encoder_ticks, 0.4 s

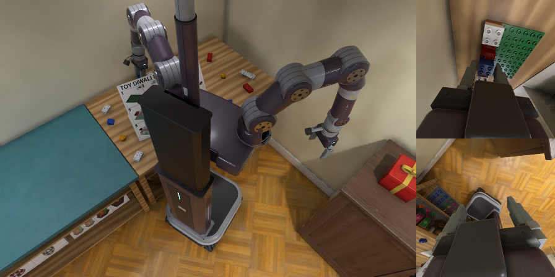R joints 47 34 28 107 1 11 -5, 286 -429 134, 0 0 -100, -67 -74 0, 94. L joints 60 62 20 70 -18 32 -60, 253 601 65, -16 5 -99, -27 -96 0, 41. Torso joints 780. Base. Camera -508 -346 1148, 47 29 -83, 54 -84 0
2583,2439,2364,3268,2056,2169,1988,94,2735,2749,2279,2840,1840,2413,1361,41,780,0,0,2048

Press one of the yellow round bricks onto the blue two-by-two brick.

2583,2440,2364,3268,2056,2168,1988,94,2732,2722,2278,2858,1846,2423,1356,41,780,0,0,2048
